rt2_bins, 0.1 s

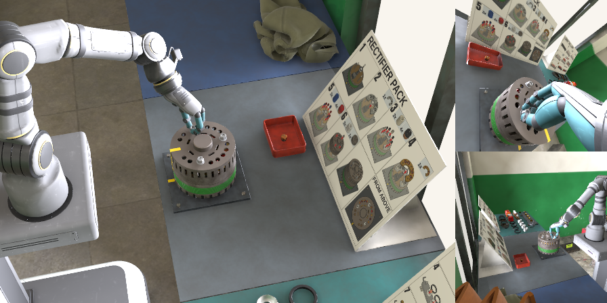R 432 48 133, -1 1 -100, 62 -79 -1, 4, tips 13 31 104, 20 47 105, 5 48 104. Base. Camera 315 -1001 1279, 12 64 -76, 98 -21 -2

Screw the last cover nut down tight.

0 128 128 128 128 127 105 255 128 127 128 128 129 128 128 129 129 128 128 128
